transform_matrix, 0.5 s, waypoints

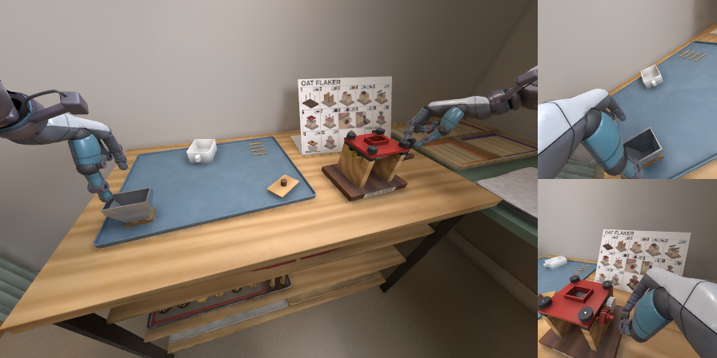R 733 -523 141, -7 53 -85, 98 20 4, 7, tips 22 39 153, 24 78 154, 9 56 79. L 622 307 150, 0 0 -100, -98 -20 0, 64, tips 22 -1 153, 21 -115 155, 8 -54 93. Camera 264 -9 400, 78 -8 -62, -11 -99 0
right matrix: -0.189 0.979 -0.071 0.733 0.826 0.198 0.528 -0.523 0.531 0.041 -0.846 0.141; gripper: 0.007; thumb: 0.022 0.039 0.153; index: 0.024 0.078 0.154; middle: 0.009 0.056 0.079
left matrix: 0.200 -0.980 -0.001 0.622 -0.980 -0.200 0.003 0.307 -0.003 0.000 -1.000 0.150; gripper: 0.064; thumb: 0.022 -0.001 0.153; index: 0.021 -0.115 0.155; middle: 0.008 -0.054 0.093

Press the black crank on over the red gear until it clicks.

right matrix: -0.189 0.980 -0.070 0.732 0.825 0.197 0.529 -0.513 0.532 0.042 -0.846 0.123; gripper: 0.000; thumb: 0.024 0.052 0.149; index: 0.026 0.065 0.151
left matrix: 0.200 -0.980 -0.001 0.622 -0.980 -0.200 0.004 0.307 -0.004 0.000 -1.000 0.150; index: 0.022 -0.115 0.155
